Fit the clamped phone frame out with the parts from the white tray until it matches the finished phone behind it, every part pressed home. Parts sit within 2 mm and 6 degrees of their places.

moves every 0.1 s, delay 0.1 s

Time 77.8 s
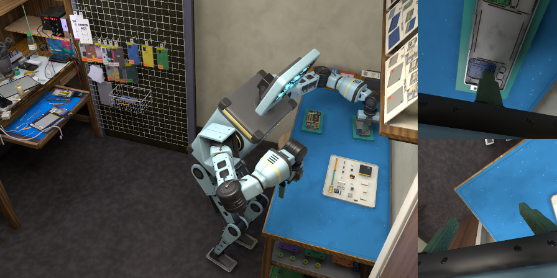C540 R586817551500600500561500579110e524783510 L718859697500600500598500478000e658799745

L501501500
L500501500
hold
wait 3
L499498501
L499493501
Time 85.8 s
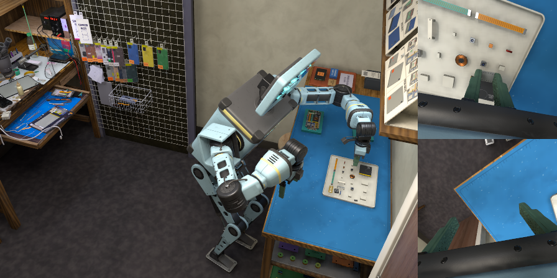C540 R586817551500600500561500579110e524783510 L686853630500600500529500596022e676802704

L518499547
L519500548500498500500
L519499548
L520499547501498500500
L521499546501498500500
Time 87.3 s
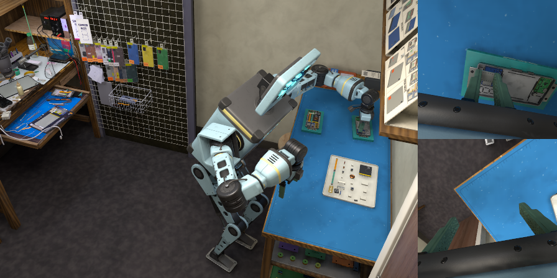C540 R586817551500600500561500579110e524783510 L712856698500600501523500597022e655799748

L500507501
L500505501
L500503500
hold
hold
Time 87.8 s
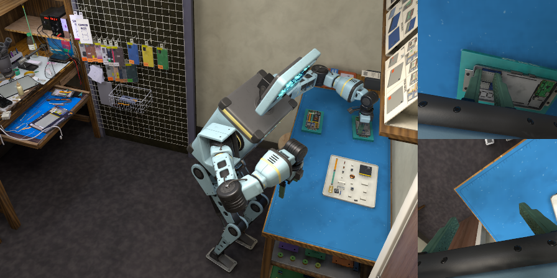C540 R586817551500600500561500579110e524783510 L712859698500600501523499597022e655799749

hold
hold
L500500501
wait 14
L499501499
hold
hold
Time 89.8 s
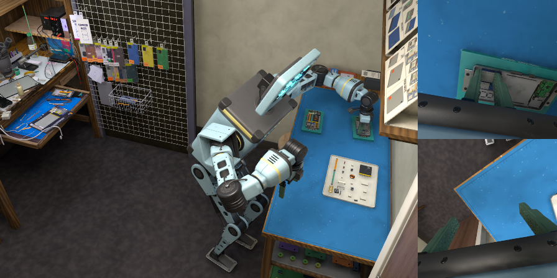C540 R586817551500600500561500579110e524783510 L712859698500600501523499597022e655799749

hold
hold
L500500501
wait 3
L501500500499500500505
hold
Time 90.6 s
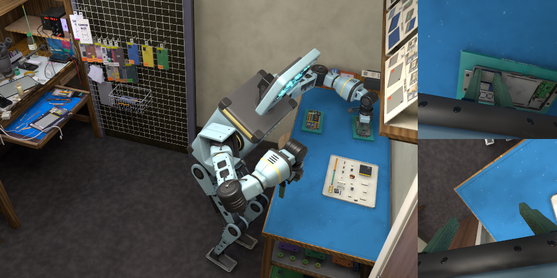C540 R586817551500600500561500579110e524783510 L712859698500600501523499597022e654799749

L500500500
hold
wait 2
L500498500
L500496500
L500495500500500500484
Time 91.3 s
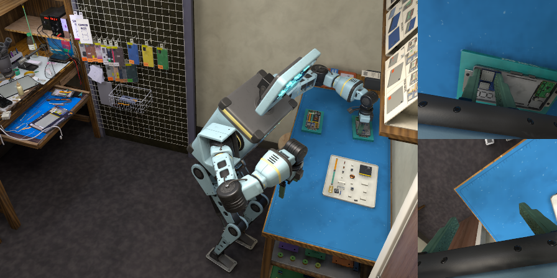C540 R586817551500600500561500579110e524783510 L712859698500600500523500597027e654799749

L501498500
L501500501
hold
hold
L500500500500500500490
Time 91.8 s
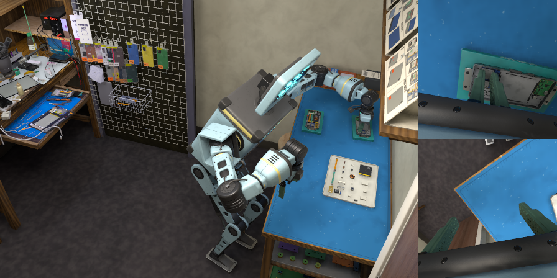C540 R586817551500600500561500579110e524783510 L712858699500600500523500597011e654799749

hold
hold
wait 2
L500502500
L500503500
L500503500
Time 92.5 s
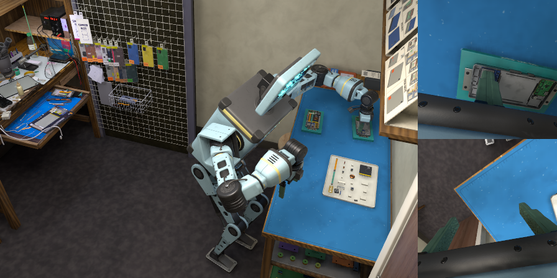C540 R586817551500600500561500579110e524783510 L712858699500600500523500597000e654799749

L500502500
L500502500
hold
L500502500
hold
L500503500
L500504500
L500505500
hold
L501501500
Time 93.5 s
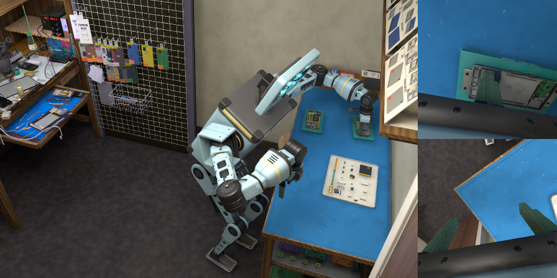C540 R586817551500600500561500579110e524783510 L712859699500600500523500597000e654799749

L500501500
hold
L500501500
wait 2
L500496500
L499491499
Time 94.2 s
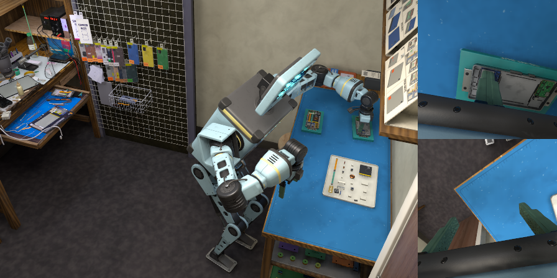C540 R586817551500600500561500579110e524783510 L712859699500600500523500597000e654799749

L498484496
L496480490500500500522
L491486476
L487496463501501500500
L484500455501502500500
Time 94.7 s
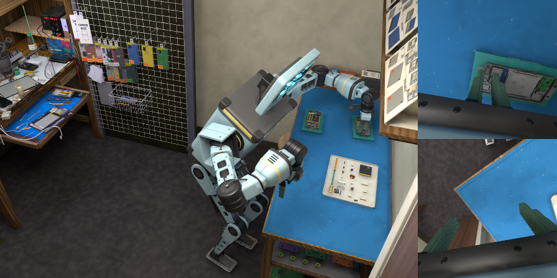C540 R586817551500600500561500579110e524783510 L710852691500600500523500597021e656799748

L483500452500502500500
L482500452500502500500
L482500452500502500500e517503474
L482501452500502500500
L482502452499502500500
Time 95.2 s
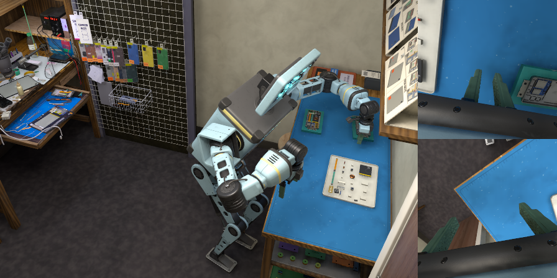C540 R586817551500600500561500579110e524783510 L701852666500600501527499596022e665802735

L481503453499502500500
L481503454500502500500
L484501453500502500500
L486501451500502500500e512502458
L485500452500502500500
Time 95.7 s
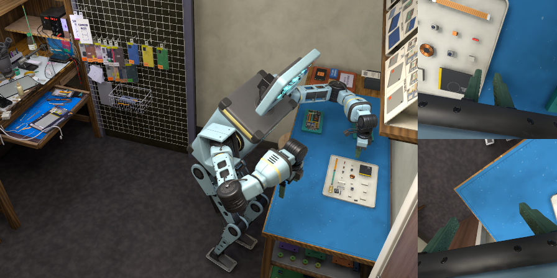C540 R586817551500600500561500579110e524783510 L691853640500600501530499595022e673805717

L483500453500502500500
L482500454499502500500
L481499453499502500500
L483500454500502500500e500499456
L485501454
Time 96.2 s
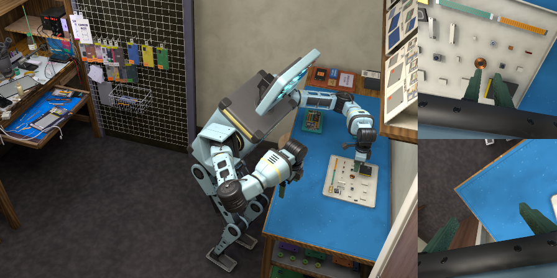C540 R586817551500600500561500579110e524783510 L682853614500600501534499594022e677806693

L485505455
L485510459
L488516469
L491519480
L496516491
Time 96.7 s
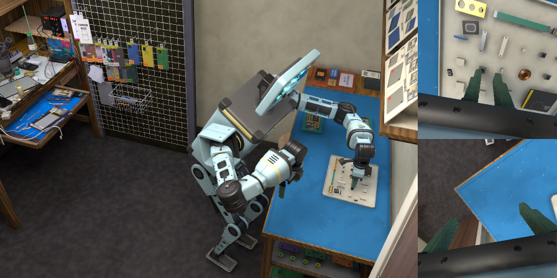C540 R586817551500600500561500579110e524783510 L675858594500600501534499594022e674808671

L499510497
L501506501
L501503501
L501501500
hold
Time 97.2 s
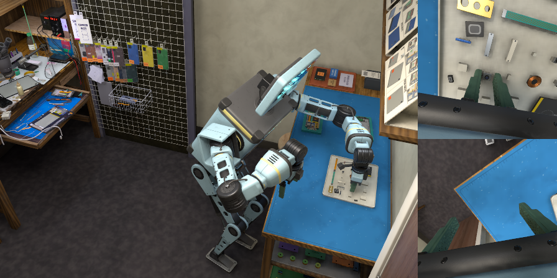C540 R586817551500600500561500579110e524783510 L675862592500600501534499594022e673810669

hold
hold
L500499500
L500498500
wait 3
L500500501500500500497
hold
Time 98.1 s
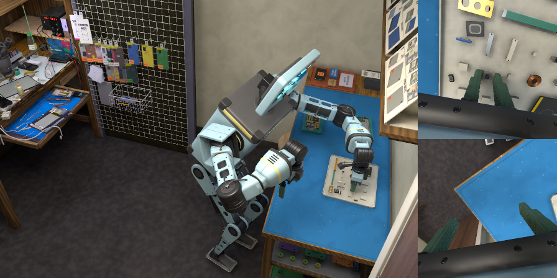C540 R586817551500600500561500579110e524783510 L675862592500600501534499594022e673810669

L500500500
L500500499500500500497
hold
L500500500500500500497
hold
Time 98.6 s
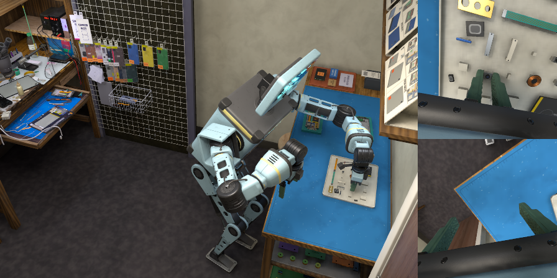C540 R586817551500600500561500579110e524783510 L675862592500600501534499594016e673810669

L500500500500500500497
hold
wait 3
L501496501
L501490501e501492502
L502481502
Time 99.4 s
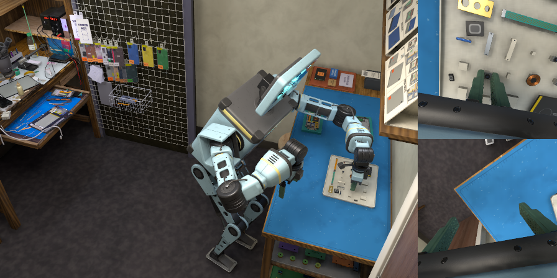C540 R586817551500600500561500579110e524783510 L675860593500600501534499594014e673810669

L504476505
L510481518
L516488532500499500500
L519496542500498500500
L519499545e506497544
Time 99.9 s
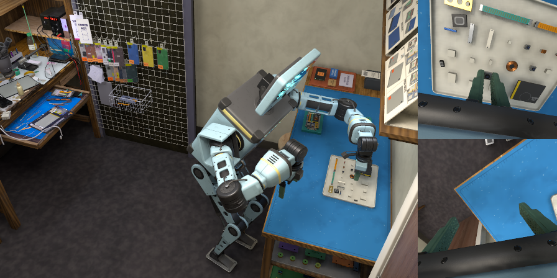C540 R586817551500600500561500579110e524783510 L680851602501600500533499594014e675805676

L521500545500498501500
L523500544
L522501545500498500500
L521500545500498500500
L521499543500498500500
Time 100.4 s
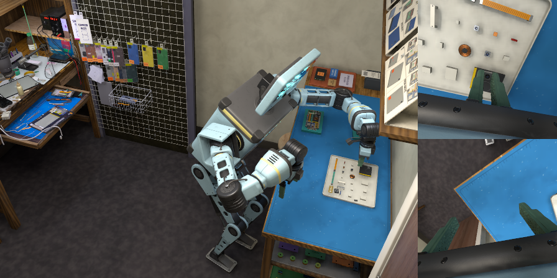C540 R586817551500600500561500579110e524783510 L692852627501600500530500595014e676805700

L521500542e494495535
L521501545501498500500
L521501547
L521500547500498500500
L521501546500498500500
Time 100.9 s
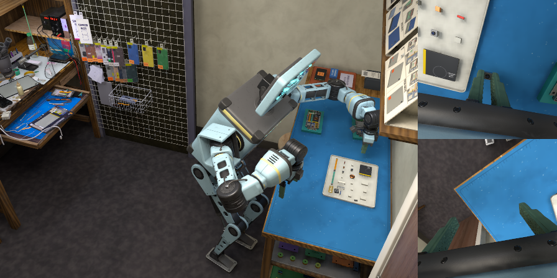C540 R586817551500600500561500579110e524783510 L703852651500600500527500596014e672803720

L523501544500498500500
L525500542500498500500
L525500543500498500500e490494519
L523501544
L521500545501499500500
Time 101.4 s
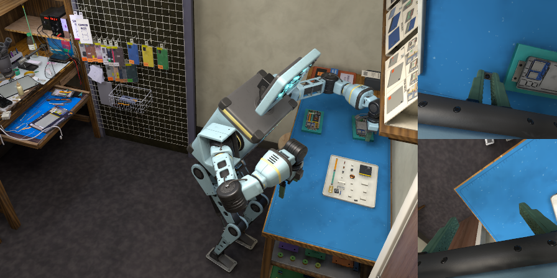C540 R586817551500600500561500579110e524783510 L715852675500600499524501597014e666802733

L519502542501499500500
L515507532
L510514521
L505514511
L502509503
